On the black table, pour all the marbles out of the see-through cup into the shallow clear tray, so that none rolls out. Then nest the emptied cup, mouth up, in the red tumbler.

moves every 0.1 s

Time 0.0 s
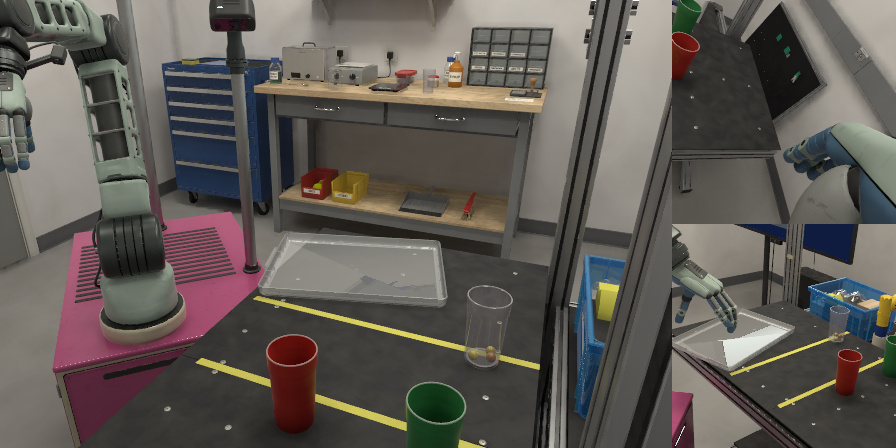C524 R385545433500600499538500407081t513490603i518589604m503589605r489590602l476588586e364516559

R500499501
R505500500
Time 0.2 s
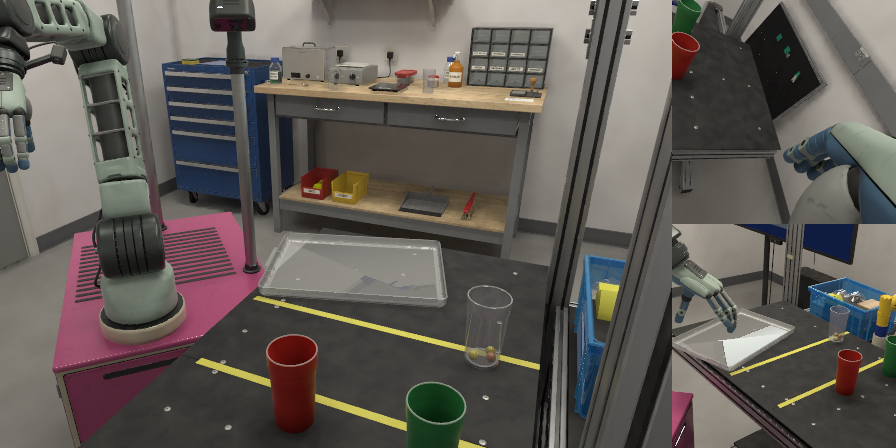C524 R386545433500600499537500407081t513490603i518589604m503589605r489590602l476588586e364516559

R512501498501499499500
R525502494502498497500
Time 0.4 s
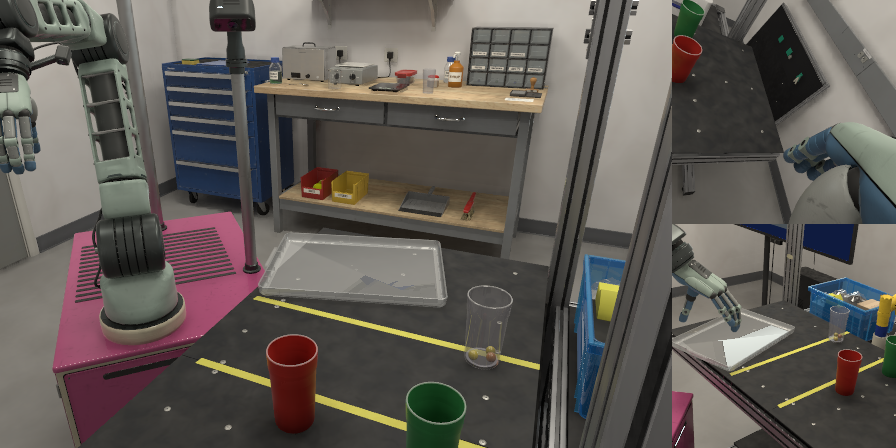C524 R389546432501600501538500408081t513490603i518589604m503589605r489590602l476588586e364515558

R539504491503498495500
R548505489504497494500
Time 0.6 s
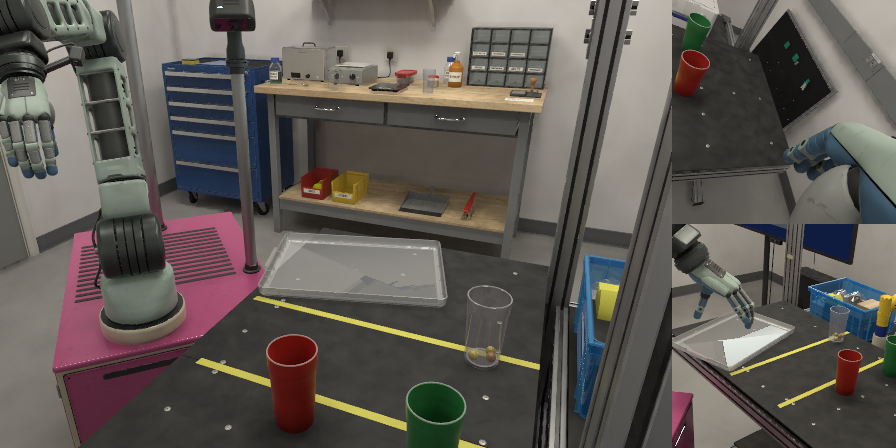C524 R399547430505600503540501408081t513490603i518589604m503589605r489590602l476588586e365513554

R551506488504496494500
R552506488504497494500
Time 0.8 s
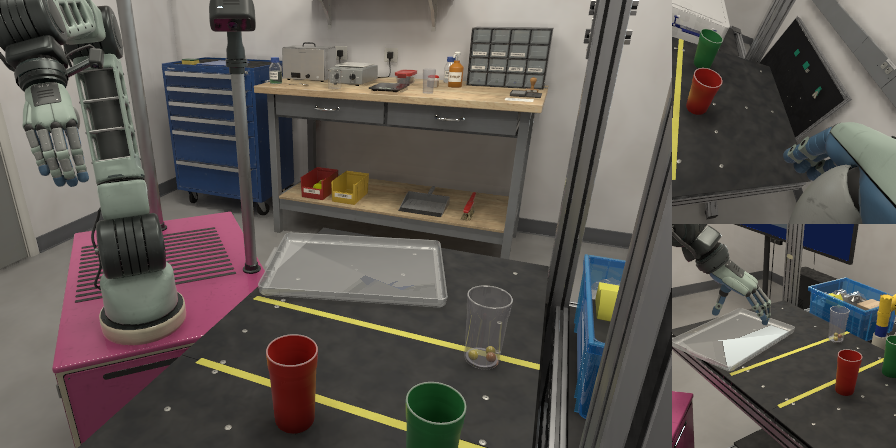C524 R410549427509599507543502410081t513490603i518589604m503589605r489590602l476588586e366511548

R553506489504497493500
R553506489504496493500
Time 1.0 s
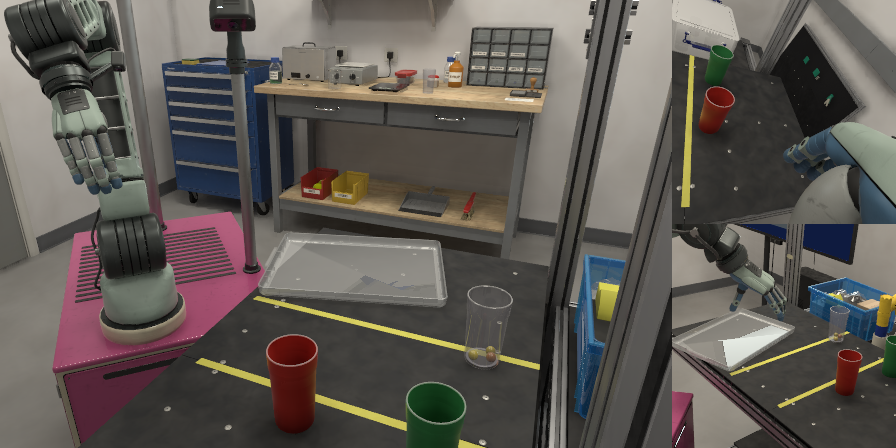C524 R419550425513599509544503410081t513490603i518589604m503589605r489590602l476588586e368508542

R552507489504496494500
R553507488504497494500
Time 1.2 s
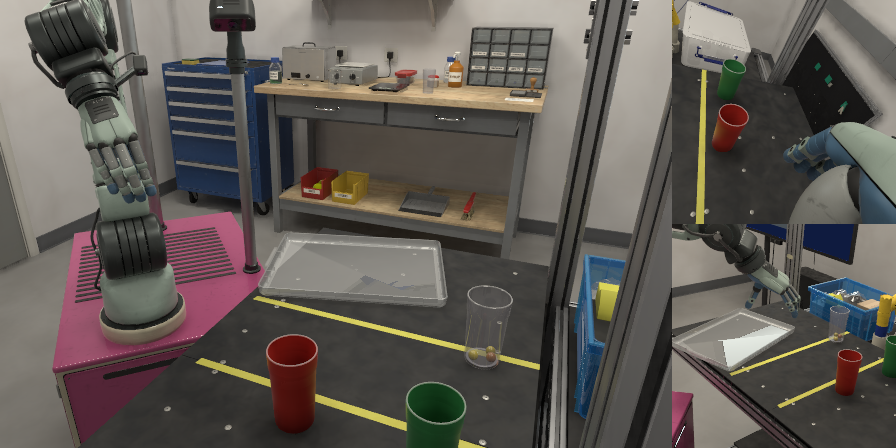C524 R434552422518597514548504412081t513490603i518589604m503589605r489590602l476588586e370506535

R552507489504497493500
R552508489504497493500
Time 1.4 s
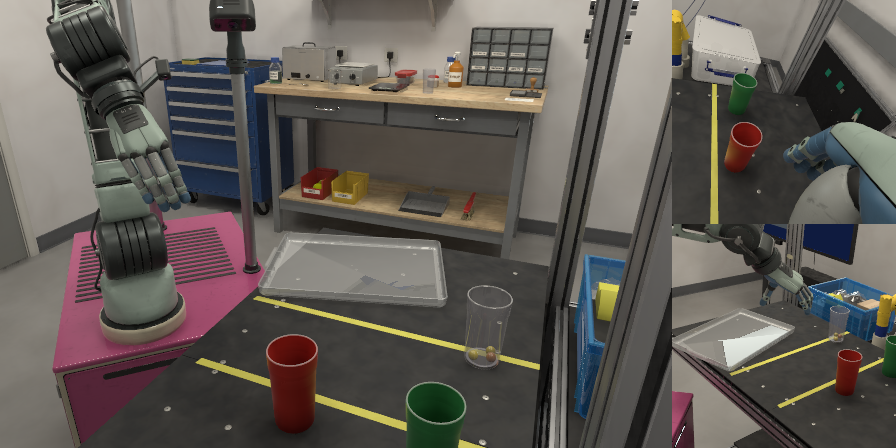C524 R445553419522596517550504414081t513490603i518589604m503589605r489590602l476588586e373504528

R552508490504497493500
R552508490504497493500
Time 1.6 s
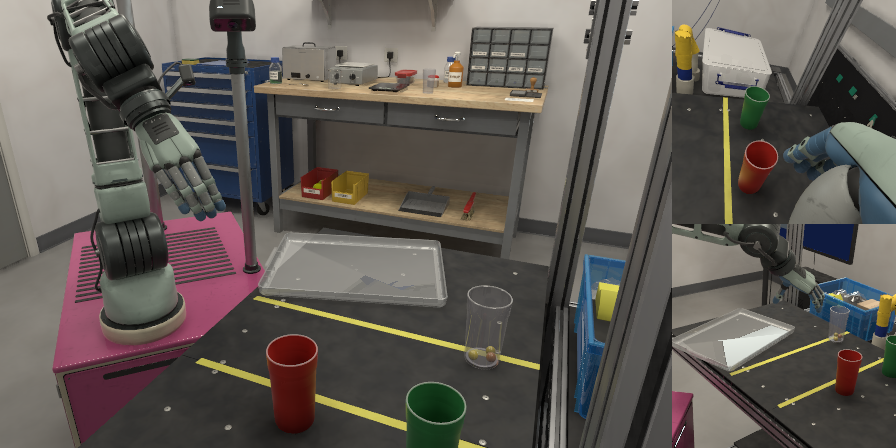C524 R457555416526594521553504415081t513490603i518589604m503589605r489590602l476588586e377502520

R552508489503497493500
R553509490504496494500
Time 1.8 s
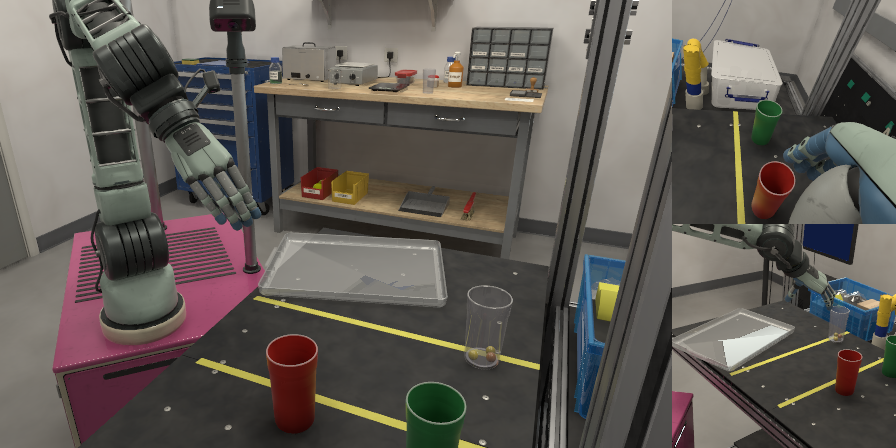C524 R469557414530592524555504417081t513490603i518589604m503589605r489590602l476588586e382502513

R553509491504496494500
R552510491504497493500
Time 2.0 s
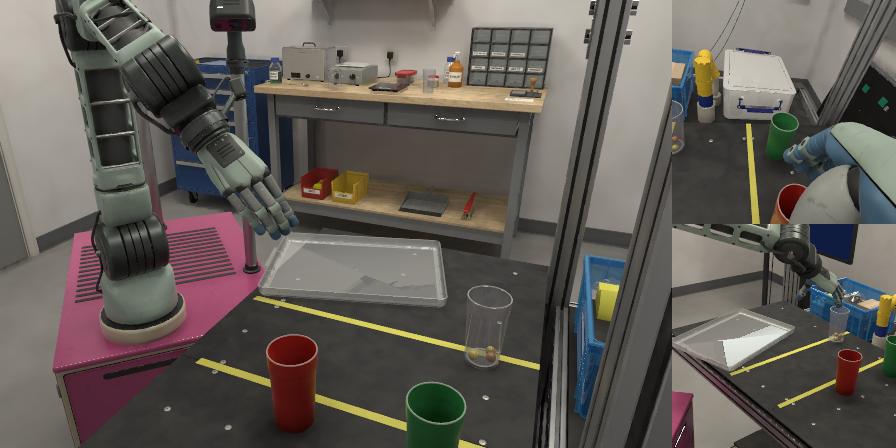C524 R480559412533590528558504418081t513490603i518589604m503589605r489590602l476588586e387501505

R552511491504497493500
R552511491504497493500
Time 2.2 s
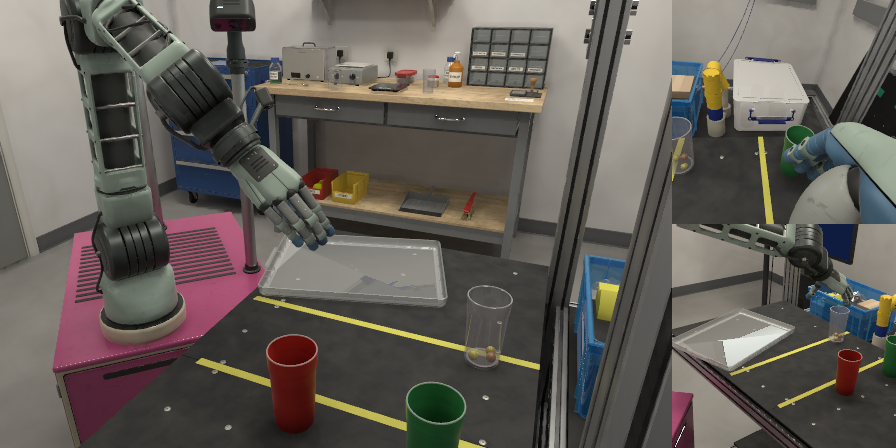C524 R492562410537587532560504420081t513490603i518589604m503589605r489590602l476588586e393502498

R553512492504497493500
R552513493504497493500
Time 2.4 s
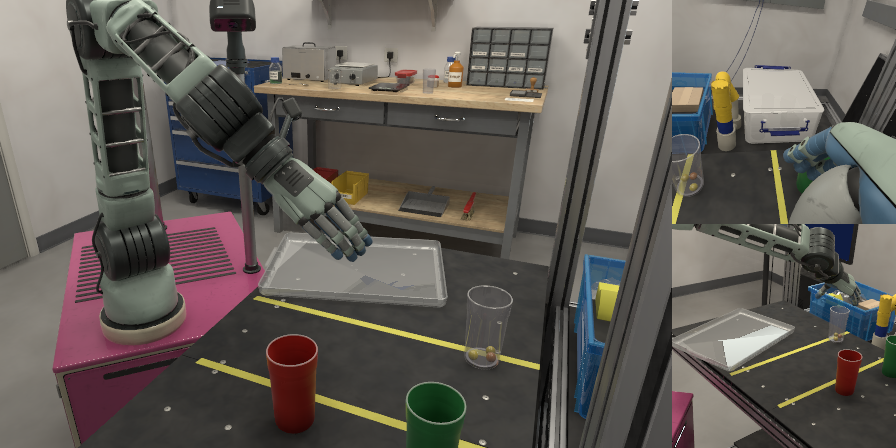C524 R504565408540584536562504422081t513490603i518589604m503589605r489590602l476588586e400503490

R552514494504496494500
R551515494504496494500
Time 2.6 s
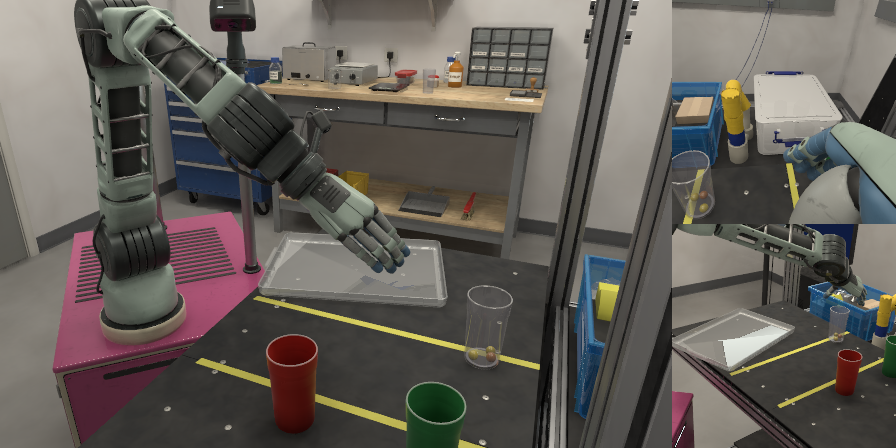C524 R515568406543581540565503424081t513490603i518589604m503589605r489590602l476588586e406506483

R550517495504497493500
R550520497504497493500
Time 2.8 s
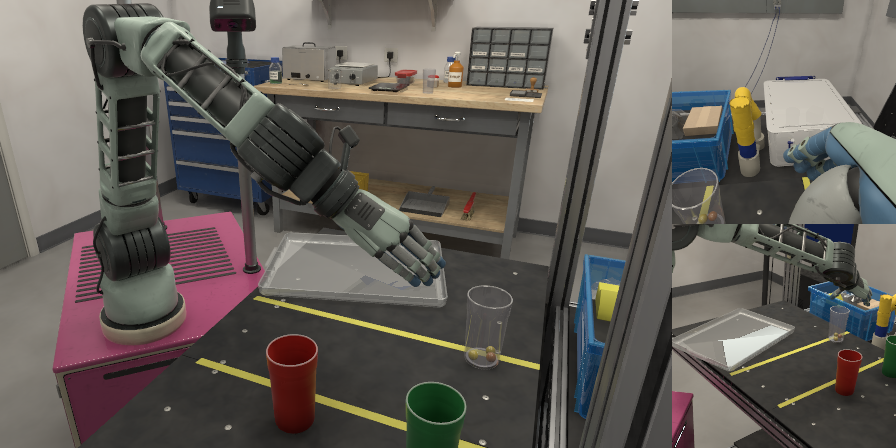C524 R527572405546578543567503425081t513490603i518589604m503589605r489590602l476588586e413509476

R550522500504497493500
R544523502503497494500
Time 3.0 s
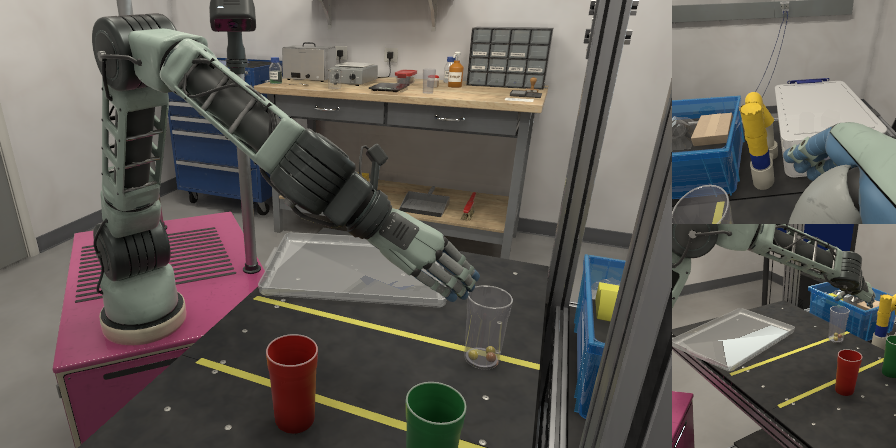C524 R537577405548574547569502427081t513490603i518589604m503590605r489590602l476588586e419513469

R536525505503498494500
R524520507503499495500
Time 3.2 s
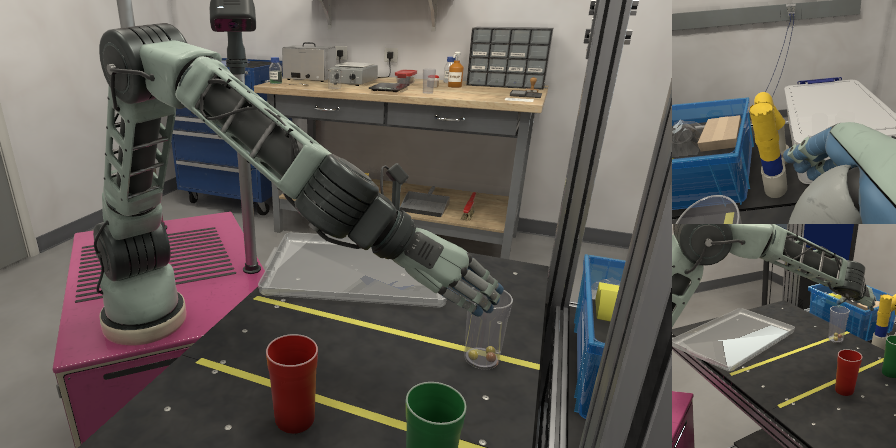C524 R543581405550572549570501428081t513490603i518589604m503590605r489590602l476588586e424517463

R514514507502499497500
R506507505
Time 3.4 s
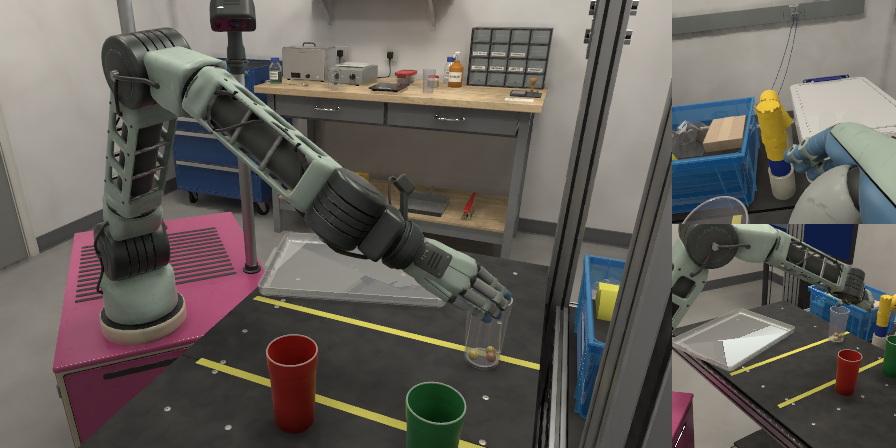C524 R547585407551570551570500429081t513490603i518589604m503589605r489590602l476588586e426519461

R501503502
hold
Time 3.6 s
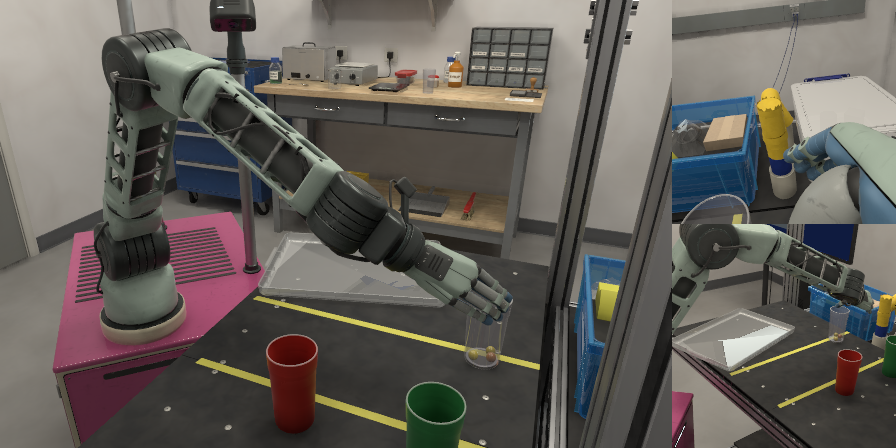C524 R547586407551570550570500429081t513490603i518589604m503589605r489590602l476588586e426519461

hold
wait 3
R499497501
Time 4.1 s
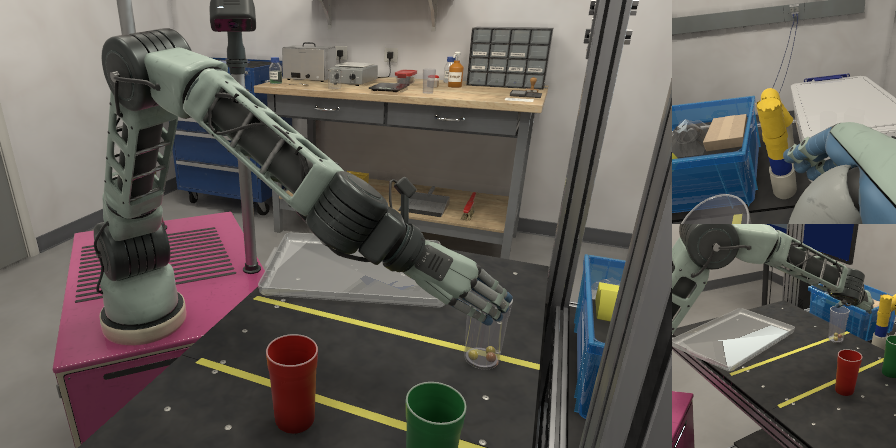C524 R547586407551570550570500429081t513490603i518589604m503589605r489590602l476588586e426519461

hold
hold
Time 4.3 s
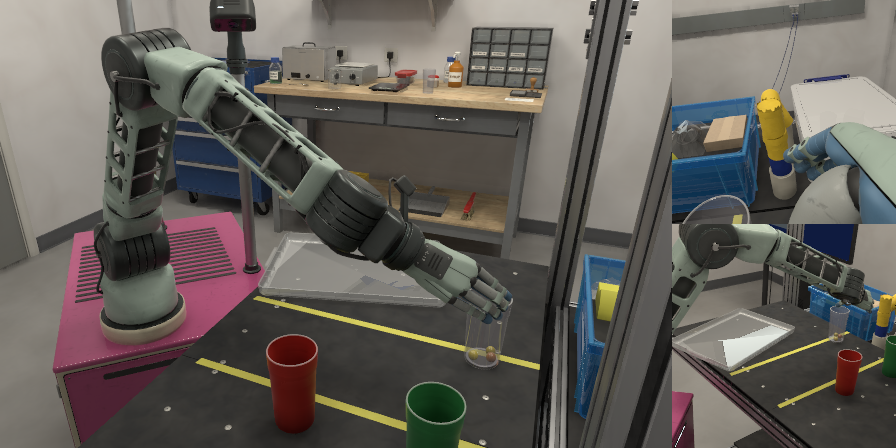C524 R547585407551570550570500429081t513490603i518589604m503589605r489590602l476588586e426519461

hold
R504505508
R510512514
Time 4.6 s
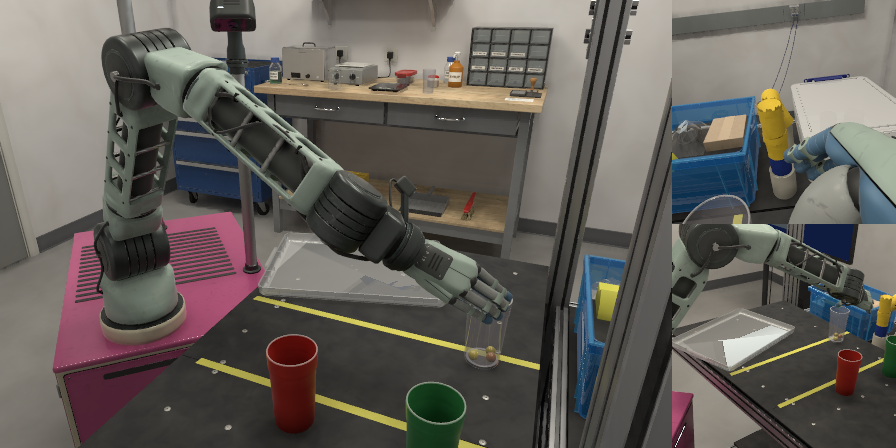C524 R548586408551570550570500429081t513490603i518589604m503590605r489590602l476588586e426519461

R515519519
R516523521
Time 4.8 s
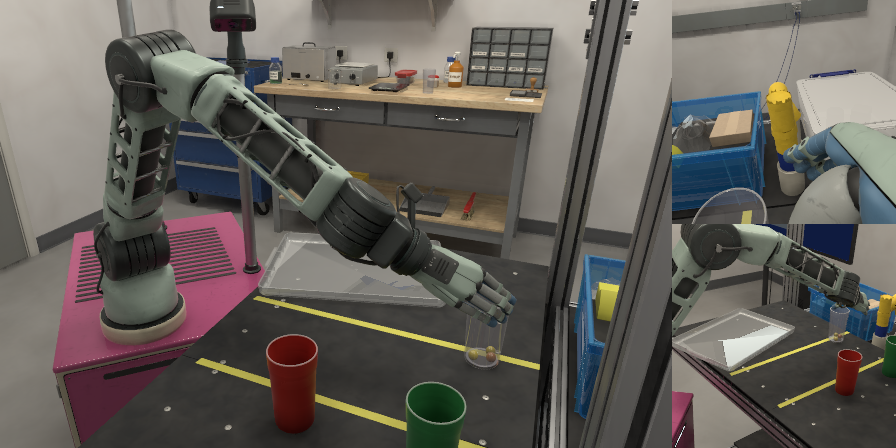C524 R551590412551570550570500429081t513490603i518589604m503590605r489590602l476588586e428520460

R516523521
R515520518
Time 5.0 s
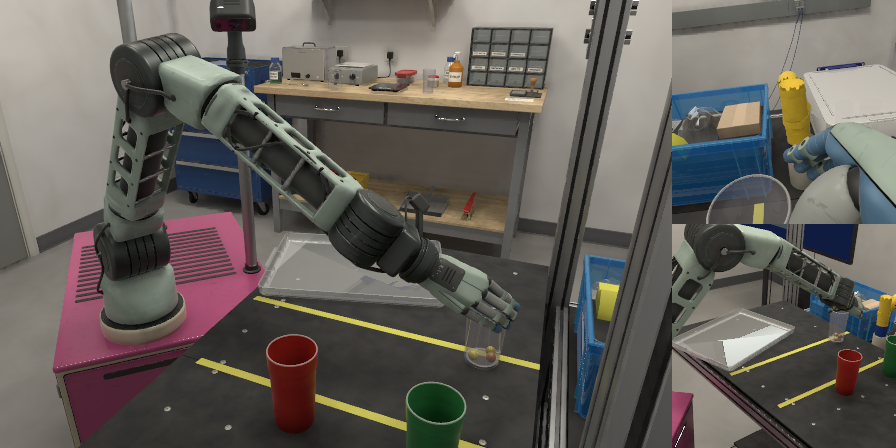C524 R555596416551570550570500429081t513490603i518589604m503590605r489590602l476588586e430521459

R512515514
R508511510t500504501i500496501m500496500r500496500l500497502
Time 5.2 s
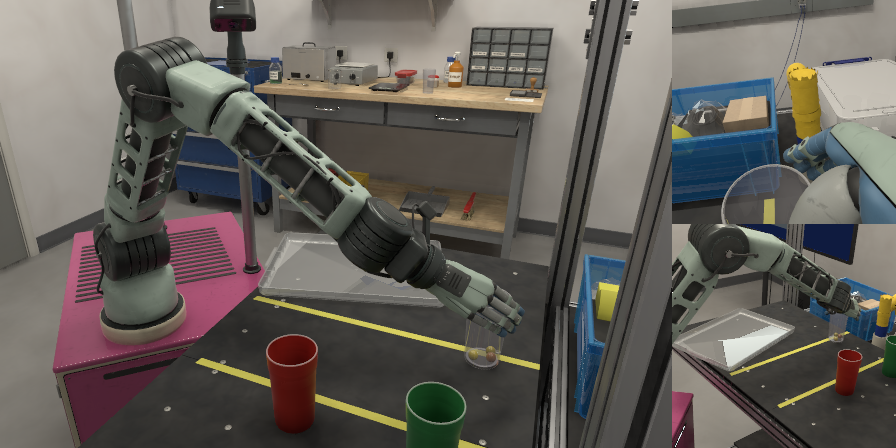C524 R558600419551570550570500429081t513490603i518589604m503590605r489590602l476588586e432523458

R504505506t500511501i500488501m500488500r500488500l500491504
R501501503i500487501m500488500r500488500l500491504
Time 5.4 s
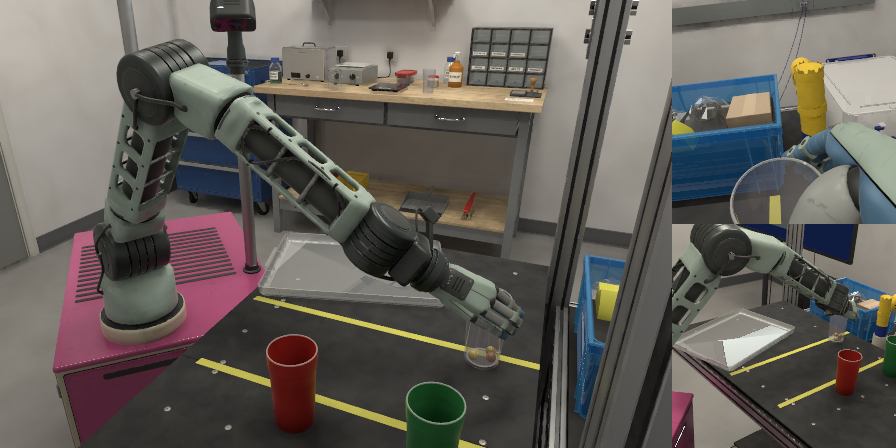C524 R559601421551570550570500429078t513494604i518584606m503585605r490585602l476584588e433523457

Rt500512500i500489500m500488500r500489500l501492503
R500500501t500511500i500489500m500488500r500488500l501491502
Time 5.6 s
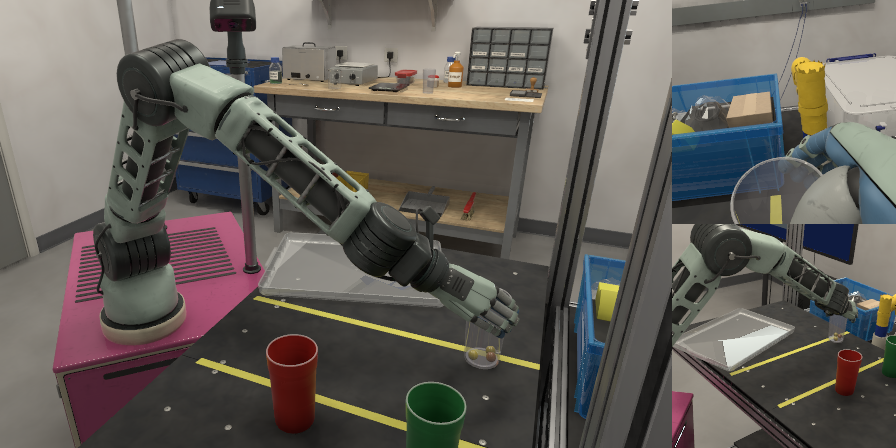C524 R559602421551570550570500429063t513501604i518576606m503577605r490577602l477578590e433523457

Rt500504500i500501500m500488500r500488500l500490502
R500499501t500507501i500499500m500499500r500497500l500496501
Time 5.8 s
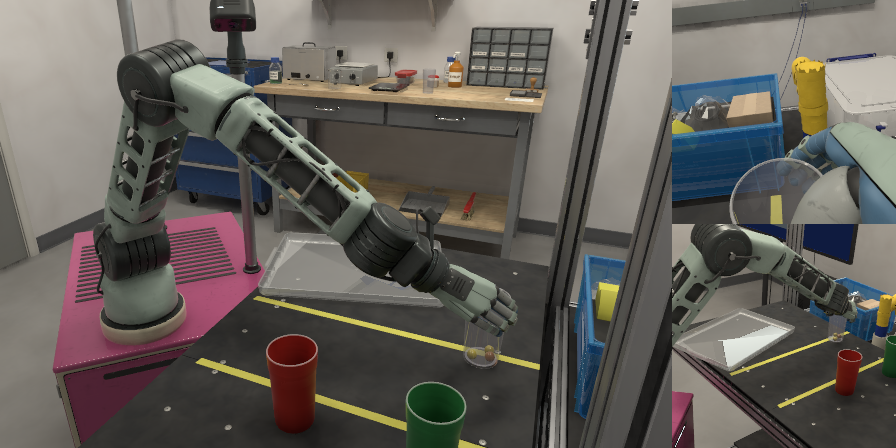C524 R559602421551570550570500429060t513501604i518573606m503573606r489571602l477572591e433524457

Rt500520500i500495500m500500499
R500500501500499500500t500532497i500487500m500497499r500499500l500502500
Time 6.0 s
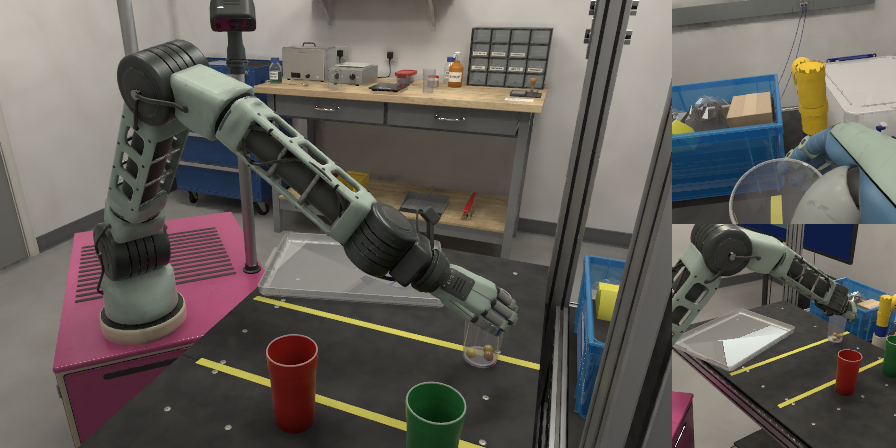C524 R559602421551570550570500429060t514503605i518574606m503575606r489572602l477571592e433524457

Rt500530496i499486499m500493499
Ri499485499m500491499
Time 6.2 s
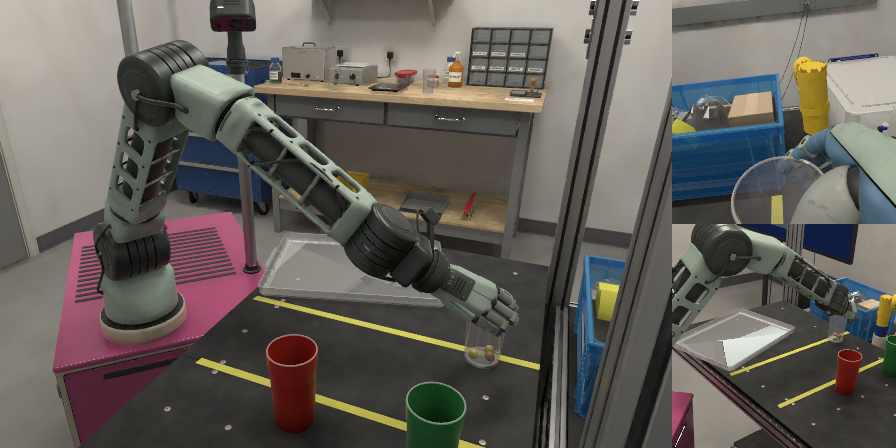C524 R559602421551570551571500429058t514505605i518575605m503576605r489573602l477572592e433524457

R499498501t499527496l500499500
R499494502
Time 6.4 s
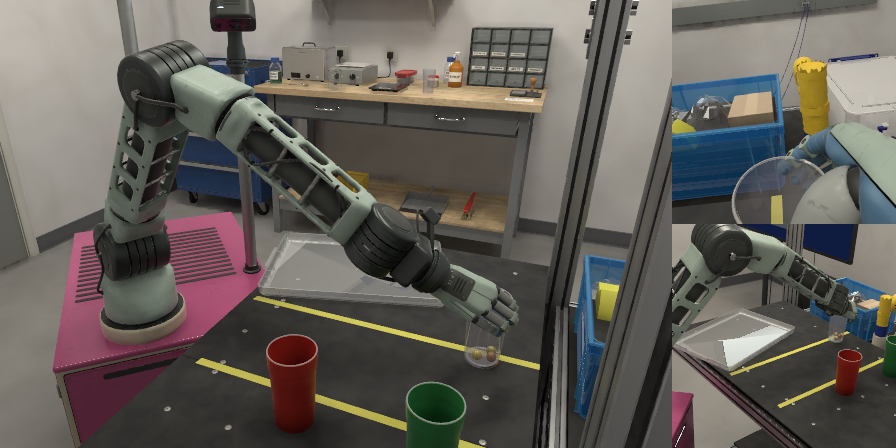C524 R559602421551570551571500429057t514505605i518574605m503575605r489573602l477572592e433524457

R497487504r501496500
R491480511499501502500
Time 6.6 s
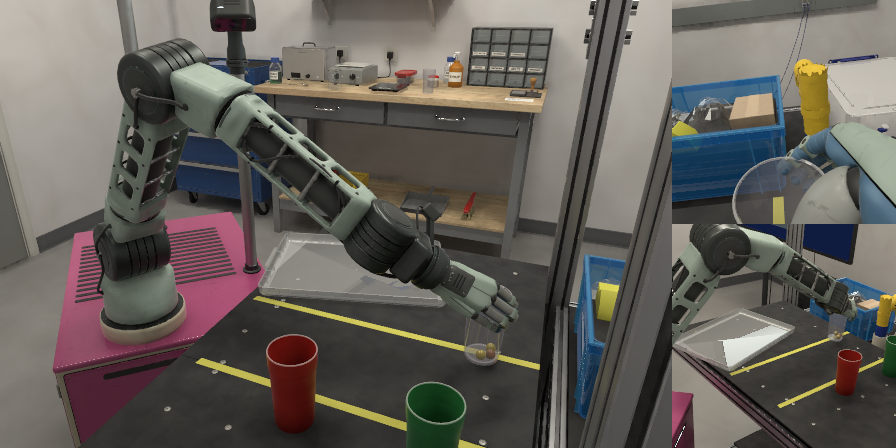C524 R559599422551570551571500429057t513505605i518574605m503575605r489573602l477571592e432523459

R484477519497501505500
R480478527495500509500
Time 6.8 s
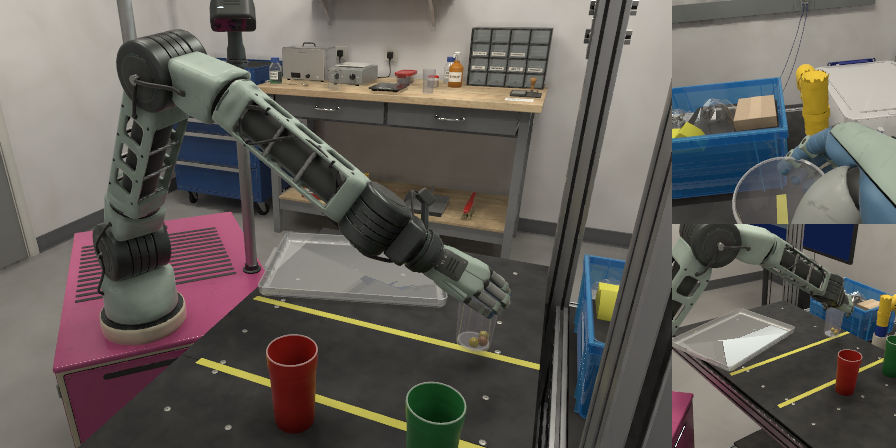C524 R556595426549572549570501429057t513505605i518574605m503575605r489574602l477571592e430518465

R478483530493501512500
R477487532492501514500
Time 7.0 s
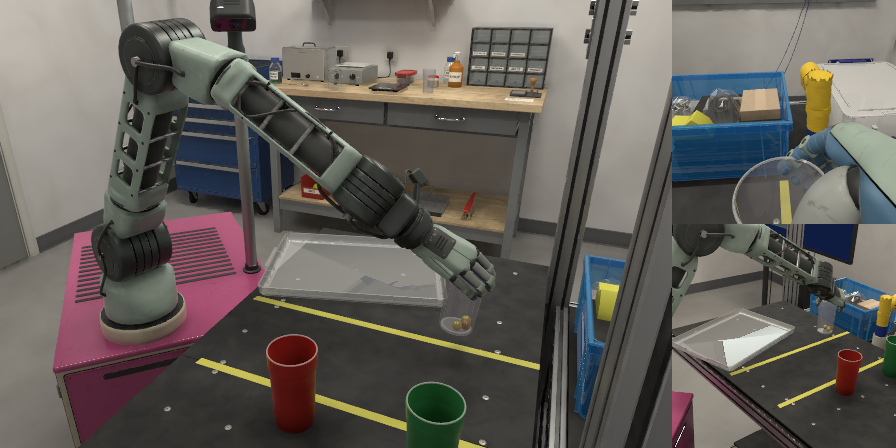C524 R551592432542578545570504428057t513505605i518574605m503575605r489574602l477571592e428514476

R475490533492501515500
R475493533492501515500
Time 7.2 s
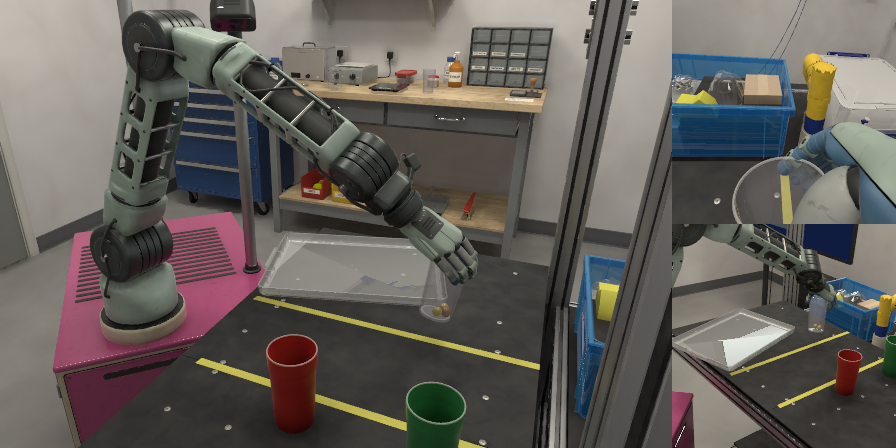C524 R546590439534585540568507427057t513505605i518574605m503575605r489574602l477571592e426511485

R475494534491501516500
R475497533491501516500t499527496m501491499
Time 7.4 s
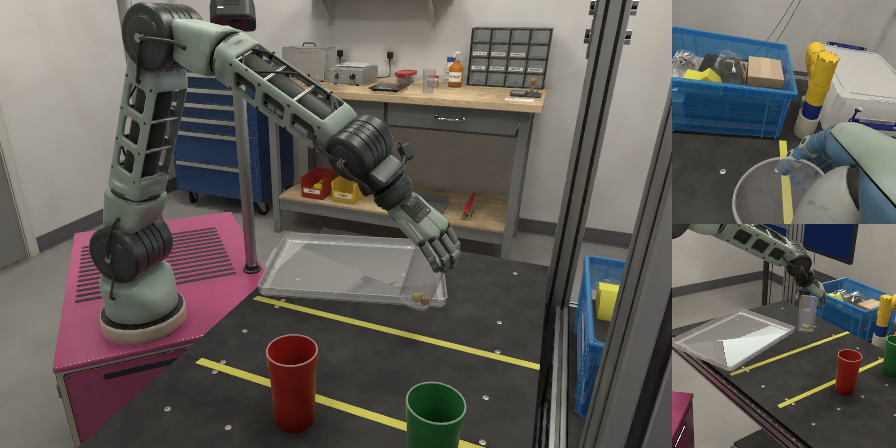C524 R540589446524591535567511426057t513505605i518574605m503575605r489573602l477571592e423508494

R476498534491501516500
R476499533491501515500
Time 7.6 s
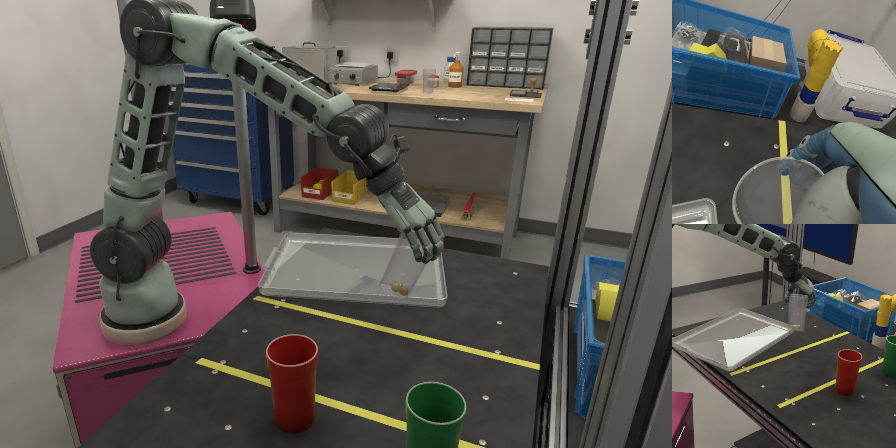C524 R534589453513595529565513425057t513505605i518574605m503575605r489574602l477571592e420507499

R476500533491501515500
R476502533492502516500
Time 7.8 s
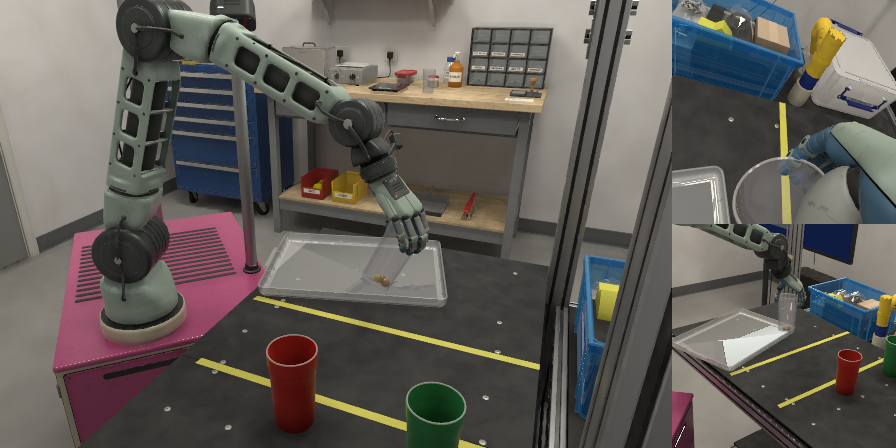C524 R529590460503597522562515423057t512505604i518574605m503575605r489574602l477571592e417506503

R476504534492502516500
R476505533491501516500
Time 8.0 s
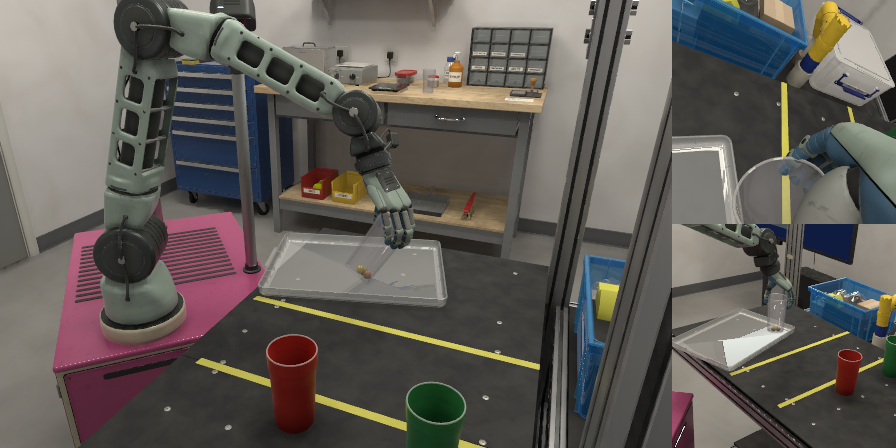C524 R523591467492598516559518421057t512505604i518574605m503575605r489574602l477571592e415505506

R476507533491501516500
R477508532492501515500
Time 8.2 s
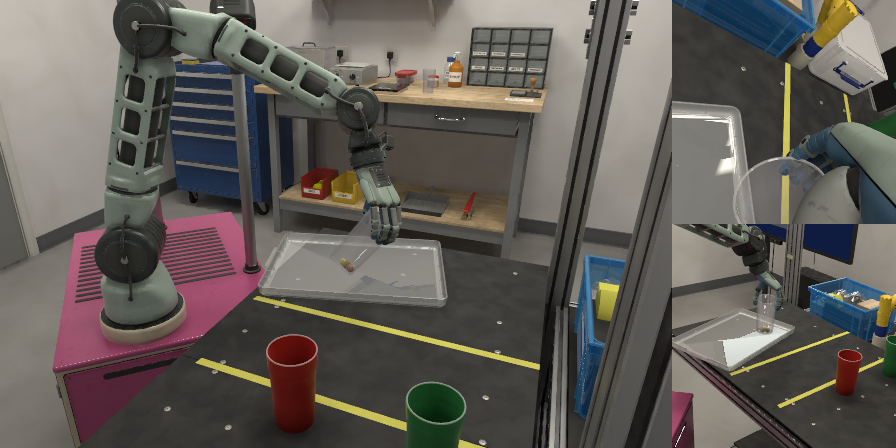C524 R518592473481598510556519419057t512505604i518574605m504575605r489574602l477571592e414505508

R478511532492501515500e504501513
R481514527493501514500e508503514
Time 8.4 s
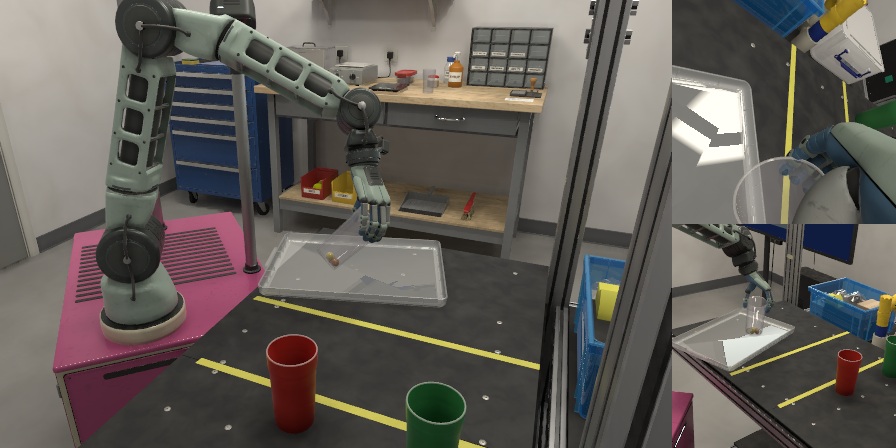C524 R513595480470595504553520418057t512505604i518574605m504575605r489574602l477571592e415505511

R484515523494501513500
R490513514495501509500
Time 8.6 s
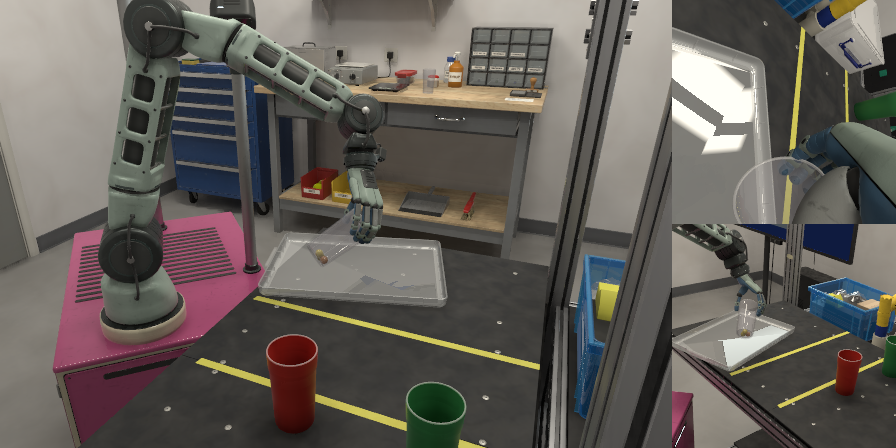C524 R509598485461592500550522416057t512505604i518574605m504575605r489574602l477571592e417506513

R496509507497500505500
R498505502
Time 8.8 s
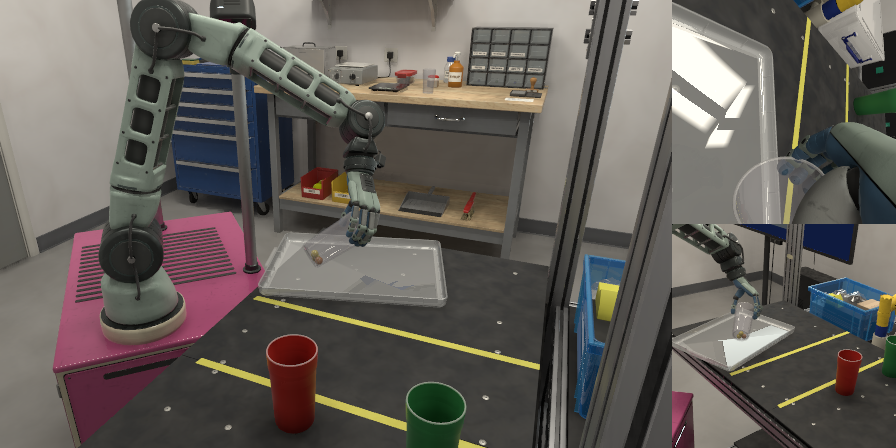C524 R508600486458591498549521416057t512505604i518574605m504575605r489574602l477571592e419506514

R499501501500500501500
hold
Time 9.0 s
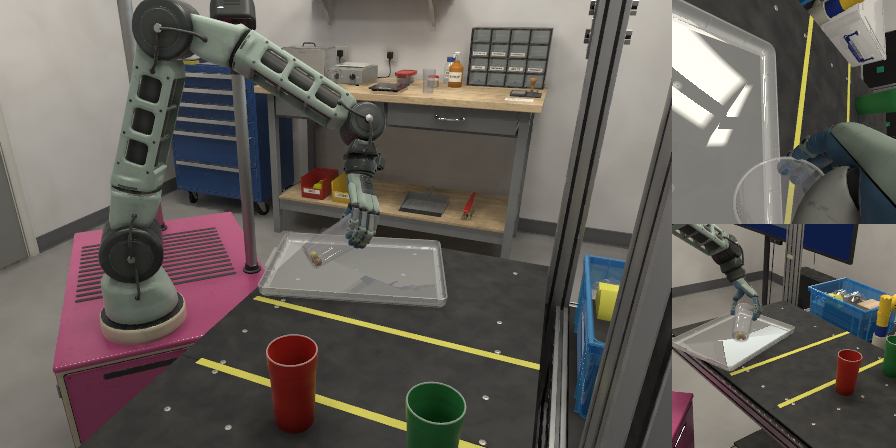C524 R508601486457590498549522416057t512505604i518574605m504575605r489574602l477571592e419506515

hold
R501506501497500506500
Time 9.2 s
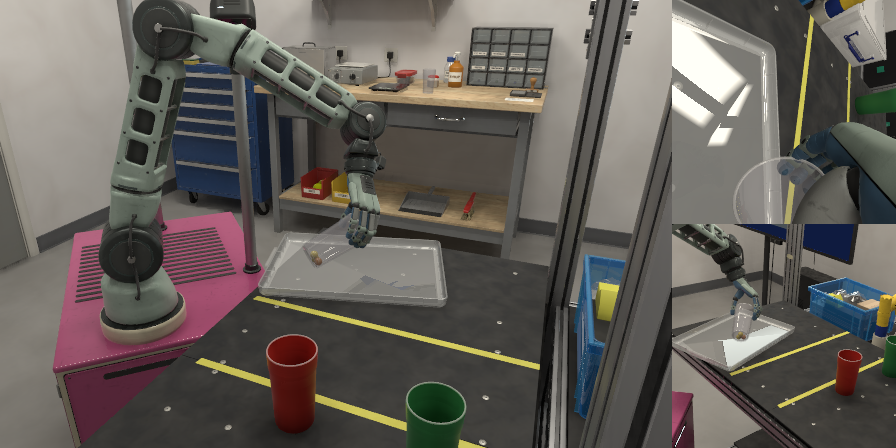C524 R508601486457590498549522416057t512505604i518574605m504575605r489574602l477571592e419506515

R503512502495500512500
R505515503494501513500
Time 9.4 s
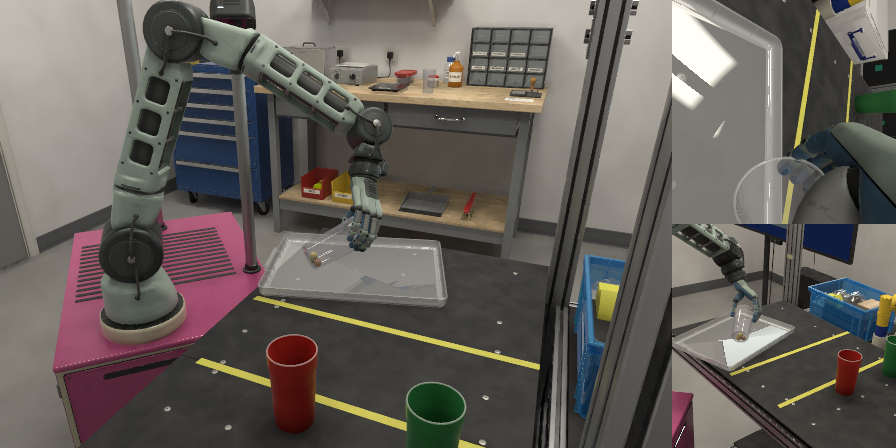C524 R509604487449586495547523415057t512505604i518574605m504575605r489574602l477571592e425509517

R504514503494501513500
R503513503495500512500
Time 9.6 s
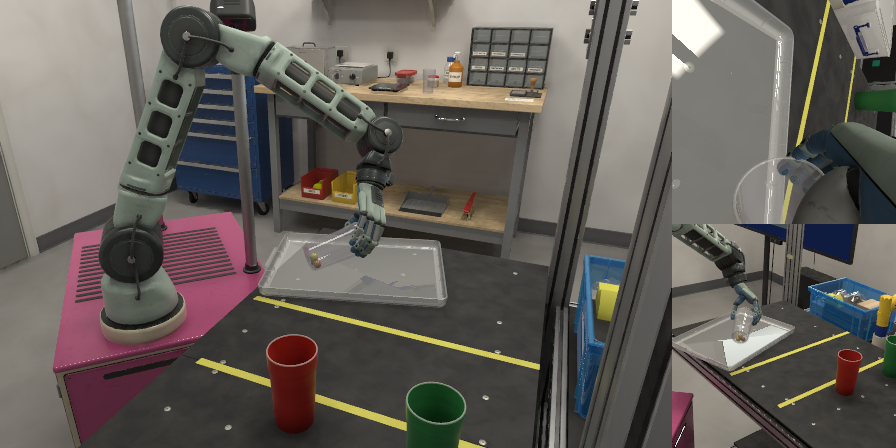C524 R509607487441580492544524413057t512505604i518574605m504575605r489574602l477571592e432511519

R503511502495500510500
R502508501496500508500
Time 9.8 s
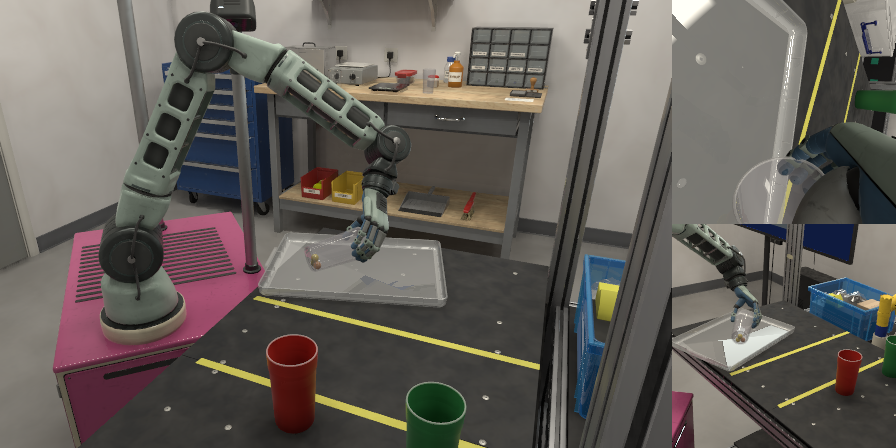C524 R510609487435575489542524412057t512505604i518574605m504575605r489574602l477571592e437514521

R502506501497500507500
R501504501497500506500
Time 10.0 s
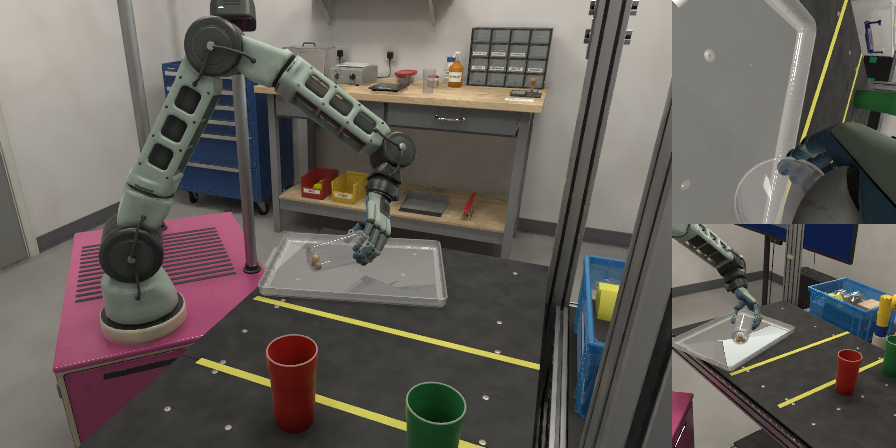C524 R510611487431571488541524412057t512505604i518574605m504575605r489574602l477571592e441516522

R501503501498500505500
R501503501498500504500
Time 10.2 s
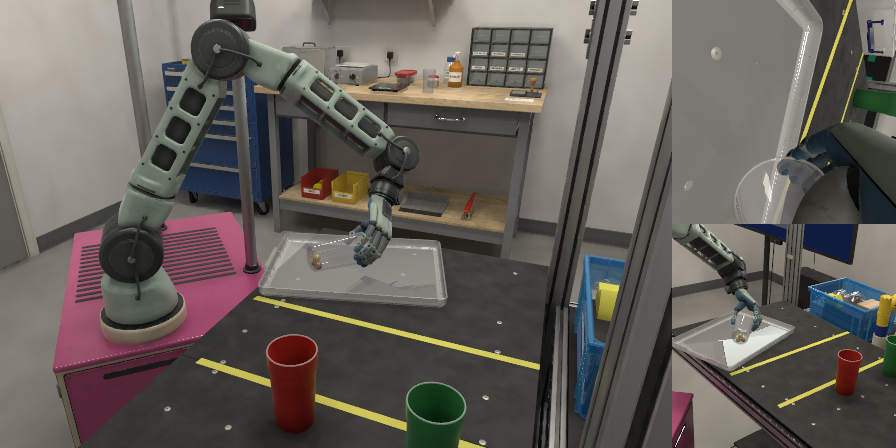C524 R511612488428568486540524412057t512505604i518574605m504575605r489574602l477571592e443517523

R500503501498500503500
R500503501498500503500
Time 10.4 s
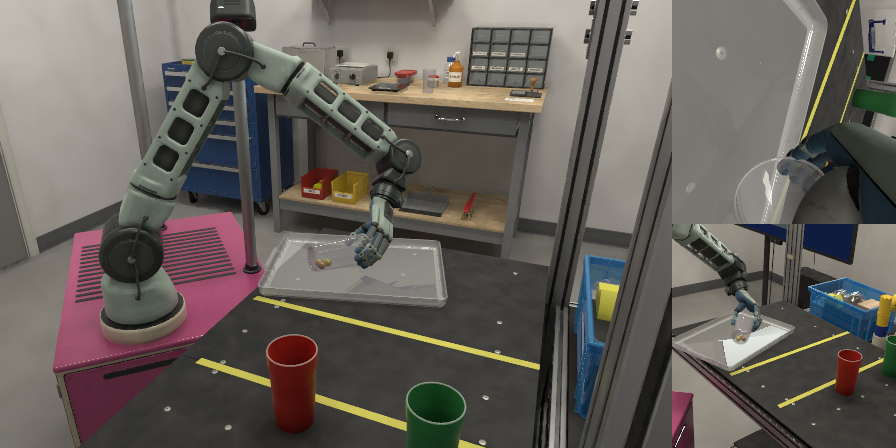C524 R511613488426566485539524411057t512505604i518574605m504575605r489574602l477571592e445518524

R500503501498500504500
R501503501498500504500
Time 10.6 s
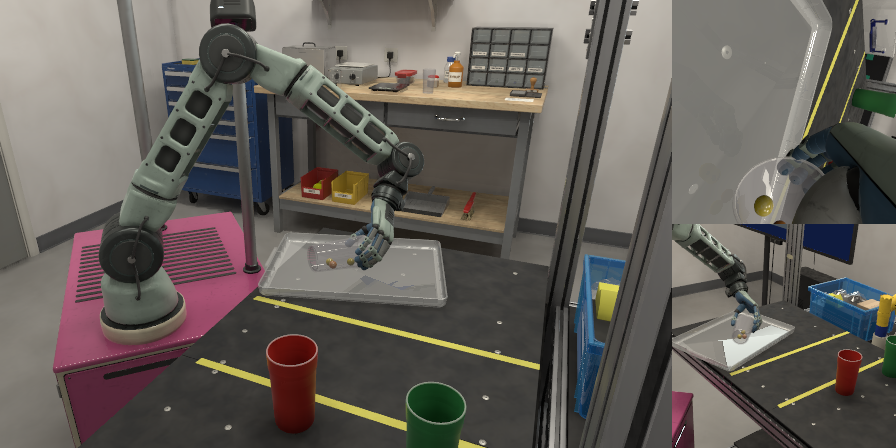C524 R511613488425564484539524411057t512505604i518574605m504575605r489574602l477571592e446520524

R501503501499500504500
R501502501499500504500
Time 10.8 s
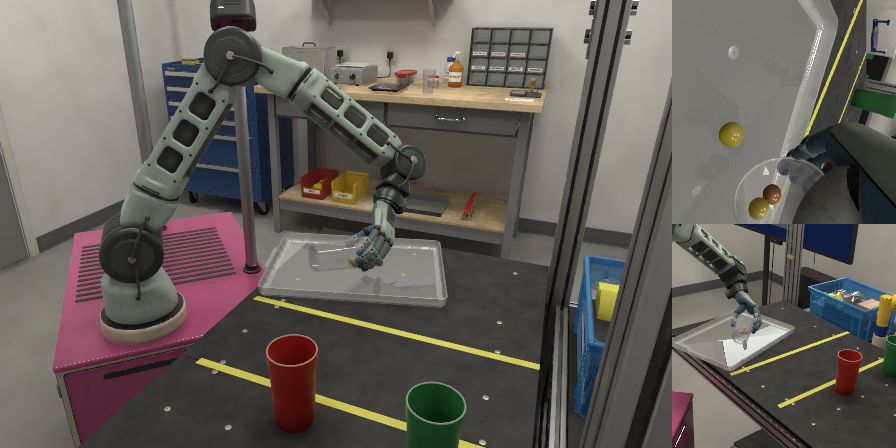C524 R511614488423561484538524411057t512505604i518574605m504575605r489574602l477571592e448521525

R500501501498500503500
hold
